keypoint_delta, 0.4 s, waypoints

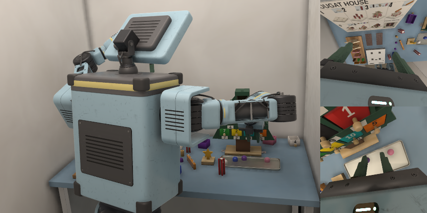R 391 652 1530, 19 91 36, 88 0 -47, 34. L -120 351 1784, 0 100 0, 83 0 -55, 110. Base. Camera 765, -2 28 96, 100 8 0

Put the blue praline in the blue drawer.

R453521536492519450466519418 L500500499500499501500499501 B500500500
